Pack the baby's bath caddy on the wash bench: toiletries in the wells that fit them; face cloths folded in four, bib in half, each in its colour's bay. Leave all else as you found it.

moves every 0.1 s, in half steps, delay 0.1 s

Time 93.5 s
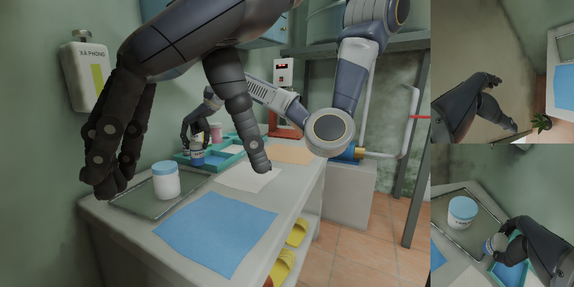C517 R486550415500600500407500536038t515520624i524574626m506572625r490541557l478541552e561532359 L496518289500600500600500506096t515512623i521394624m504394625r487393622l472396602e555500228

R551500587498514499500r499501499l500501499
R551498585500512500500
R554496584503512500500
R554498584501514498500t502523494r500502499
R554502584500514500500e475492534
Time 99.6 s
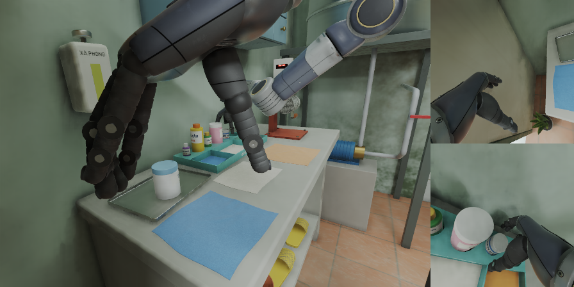C517 R510561506500600499433501574089t516494625i524599626m506598625r490540562l479539556e542515413 L495518290500600500600500506096t515512623i521394624m504394625r487393622l472396602e555500228

R504478498r500500502l500500501
R504448498l500500501
R501418498r500501501l500500501
R498400496r500501501
R490404475500496500500e474468493
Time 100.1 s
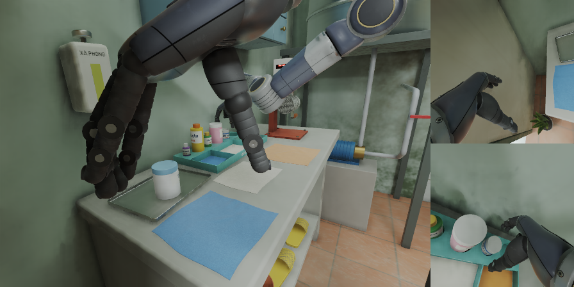C517 R511548506500600500433501574088t515495625i524599626m506598625r490540566l479539559e539510414 L495518290500600500600500506096t515512623i521394624m504394625r487393622l472396602e555500228

R478426446500492500500e473482471
R469458423500486500500e480502450
R466486409500484500500
R465500403498484499500
R464500399498482499500
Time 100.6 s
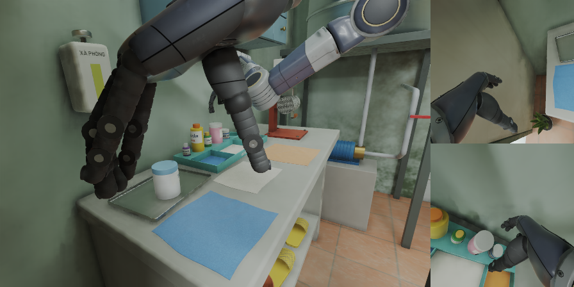C517 R503535487500600500426500567088t515495625i524599626m506598625r490540566l479539559e535512400 L495518289500600500600500506096t515512623i521394624m504394625r487393622l472396602e555500228

R462498400499482502500
R464498402499482502500e503518436
R464500402498482499500e506514436
R459502401498484499500e512516438
R461502399500484500500e515516441
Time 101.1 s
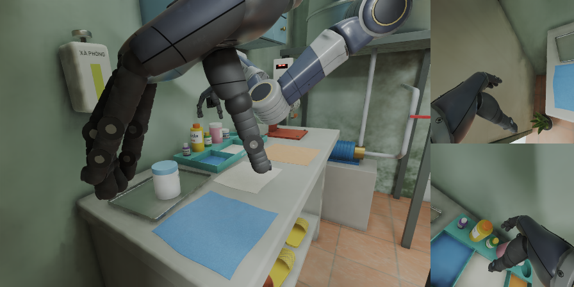C517 R493535462500600500416500554088t515495625i524599626m506598625r490540566l479539559e536517385 L496518289500600500600500506096t515512623i521394624m504394625r487393622l472396602e555500228

R465498397500482500500
R464496399497482500500
R462498400497482500500
R462498400500482500500
R462494400500482500500
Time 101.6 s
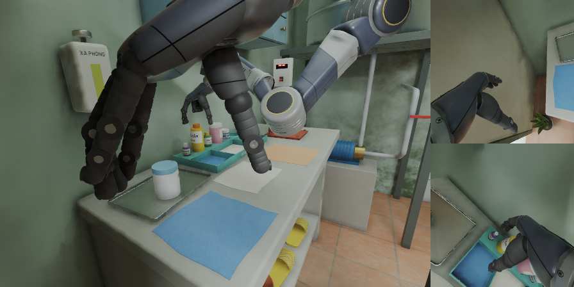C517 R482535434501600500408501540088t515495625i524599626m506598625r490540566l479539559e542521369 L496518289500600500600500506096t515512623i521394624m504394625r487393622l472396602e555500228

R464494399500484500500e514496457
R462496398500484500500
R461498399499482502500
R464498402499482502500
R465502406500484500500
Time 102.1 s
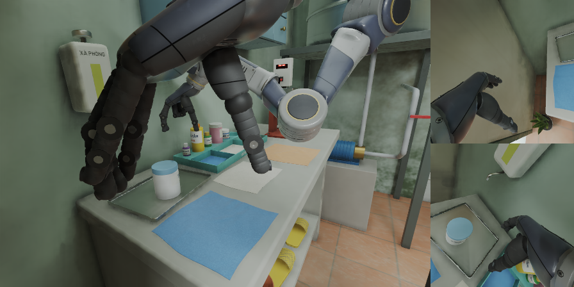C517 R471534405501600500403500524088t515495625i524599626m506598625r490540566l479539559e547521358 L495518289500600500600500506096t515512623i521394624m504394625r487393622l472396602e555500228

R464510407498484499500
R473534428497486500500e514502481
R485562460499492502500
R495564482
R501548496
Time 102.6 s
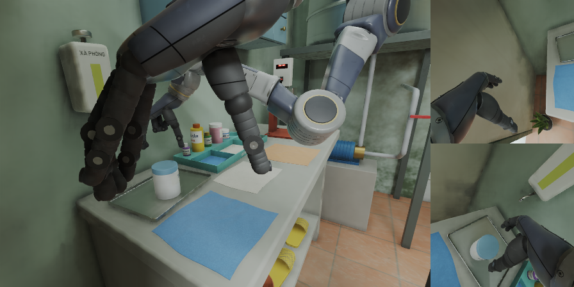C517 R463542384501600500401501511088t515495625i524599626m506598625r490540566l479539559e552523353 L495518289500600500600500506096t515512623i521394624m504394625r487393622l472396602e555500228

R503528503
hold
hold
R502498501
hold
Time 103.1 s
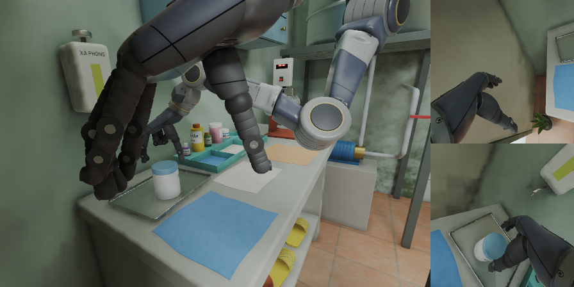C517 R462549383501600500401501511088t515495625i524599626m506598625r490540566l479539559e555526354 L495518289500600500600500506096t515512623i521394624m504394625r487393622l472396602e555500228

hold
R502500504
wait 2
R500514503
R500528503
R502530504
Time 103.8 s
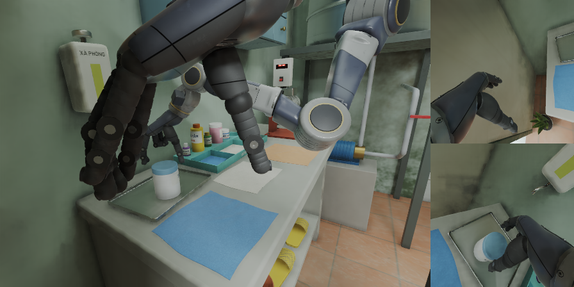C517 R462551384501600500401501511088t515495625i524599626m506598625r490540566l479539559e555526354 L496518289500600500600500506096t515512623i521394624m504394625r487393622l472396602e555500228

R503522503
R502512501
hold
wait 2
Rt500507500i500493500m500492500
Rt500511500i500489500m500488500
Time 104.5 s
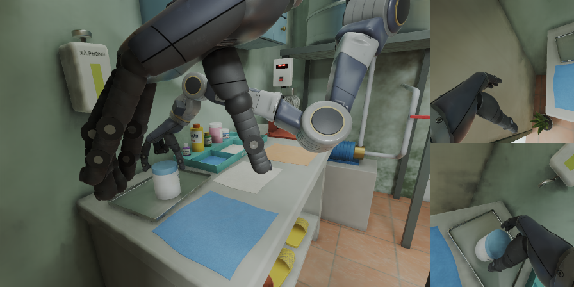C517 R462556384501600500401501511088t515495625i524598626m506598625r490540566l479539559e556528355 L495518289500600500600500506096t515512623i521394624m504394625r487393622l472396602e555500228

Rt500510500i500490500m500488500
Rt500509500i500490500m500488500
Rt500505500i500491500m500499500
Rt500507500i500499500m500498499r500500499
Rt501517500i499497500m500494499r500500497l501501498
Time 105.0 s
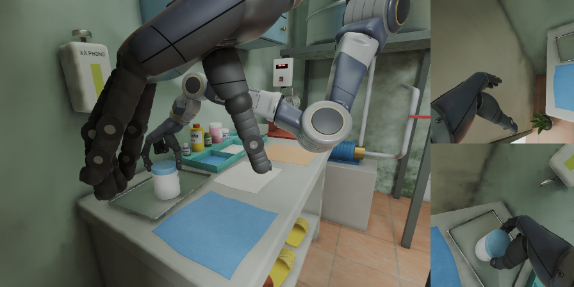C517 R462556384501600500401501511066t515504625i524585626m506585626r490540566l479539559e556528355 L495518289500600500600500506096t515512623i521394624m504394625r487393622l472396602e555500228

Rt502524498i499493499m500489498
Ri499491499r500500497l501500497
Rt501522497i499488499m500487498r500500497l500500498
R504486501m500486498r500500497l500500498
R507462504t501522498r500500497l500500498
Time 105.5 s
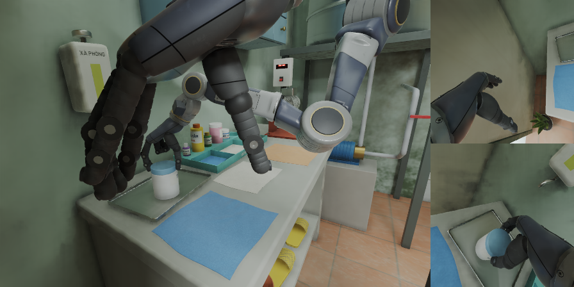C517 R462555384501600500401501511063t515508625i524586625m506586625r490540562l479539556e556528355 L495518289500600500600500506096t515512623i521394624m504394625r487393622l472396602e555500228

R518448521500502500500t501523498m500487498r500500497l500501498
R537450549500506500500e492494501
R553464570500512500500r500501497l500501498e498500506
R559480584500514500500e502508515
R561492591500514500500e501512523
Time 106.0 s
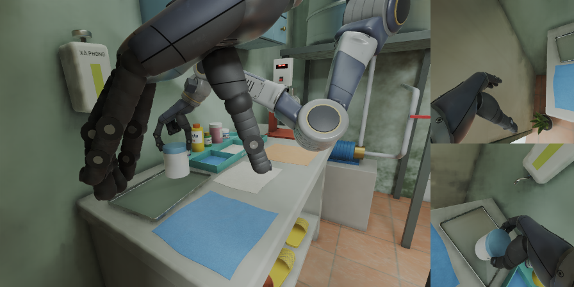C517 R473544398500600500402500519063t515507624i524586625m506585625r490541557l479541552e555527357 L496518289500600500600500506096t515512623i521394624m504394625r487393622l472396602e555500228

R561496594500514500500r499501499l500501499
R561498591500514500500
R562498587498514499500
R564500585500514497500r500502499
R567500588501516498500
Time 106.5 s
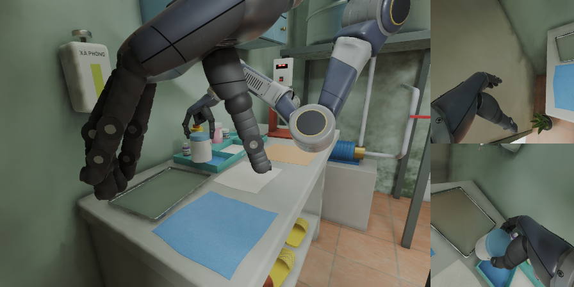C517 R488544421500600499405500531063t515507624i524586625m506585625r490542556l478542551e555530363 L495518289500600500600500506096t515512623i521394624m504394625r487393622l472396602e555500228

R570502588500516500500e491500529
R567502588500514500500e484496531
R562500587500514500500
R560500587500516500500
R561500585500516500500
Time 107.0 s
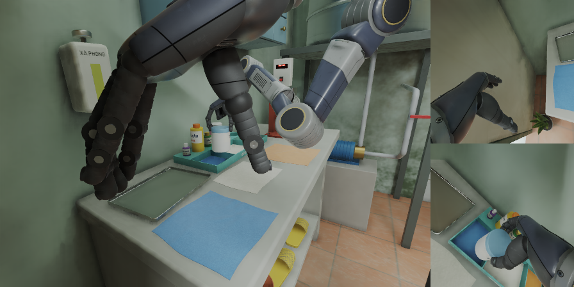C517 R507544448500600499411501546063t515507624i524586625m506585625r490543556l478542551e551530376 L495518289500600500600500506096t515512623i521394624m504394625r487393622l472396602e555500228

R562498584501514498500
R561498585501514498500
R561498591502514501500e477480562
R561498594502514501500
R563498592500516500500
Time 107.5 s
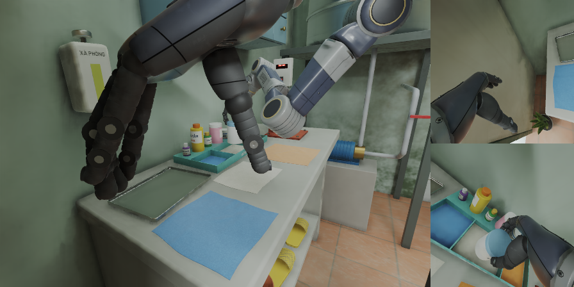C517 R524544473500600499418501557063t515507624i524586625m506585625r490543556l478542551e545525393 L495518289500600500600500506096t515512623i521394624m504394625r487393622l472396602e555500228

R564498588501516498500
R564498585503514500500
R547496586502516501500
R519496594500518500500e494460567
R486494594501516498500e493454560
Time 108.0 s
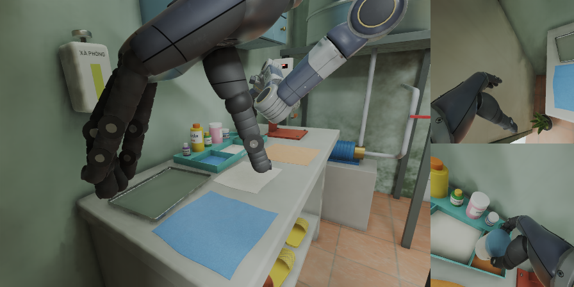C517 R537544496500600499427501568063t515507624i524586625m506585625r490543556l478542551e546520409 L496518290500600500600500506096t515512623i521394624m504394625r487393622l472396602e555500228

R455492588503516500500e493454550
R440494578503516500500t500523498i499489500
R439500569503514500500
R454508553502510501500
R474516530
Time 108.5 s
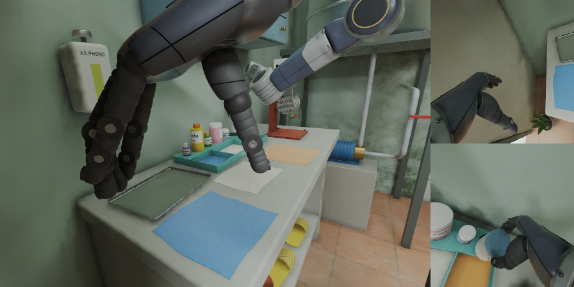C517 R525544519501600499437502577063t514507624i524586625m506585625r490543556l478542551e545507425 L495518290500600500600500506096t515512623i521394624m504394625r487393622l472396602e555500228

R488516511503502503500
R494506500
hold
hold
hold
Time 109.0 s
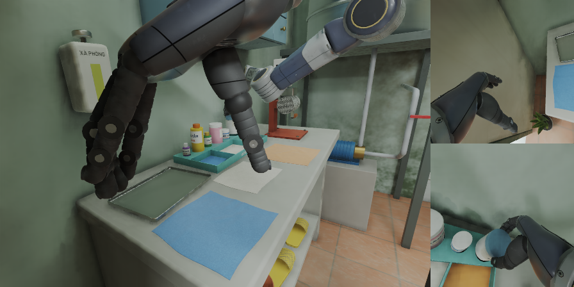C517 R522547522500600500438500578063t514507624i524586625m506585625r490543556l478542551e546506428 L495518290500600500600500506096t515512623i521394624m504394625r487393622l472396602e556500228

hold
hold
R502496494
hold
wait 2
R503500500
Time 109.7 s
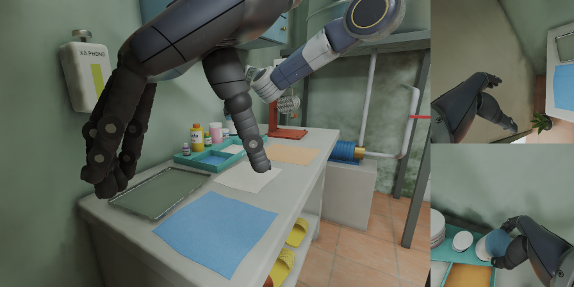C517 R522547522500600500438500578063t514507624i524586625m506585625r490543556l478542551e546506427 L495518290500600500600500506096t515512623i521394624m504394625r487393622l472396602e555500228

R506500502
R507502504
R506504502
R503506500
R501508498
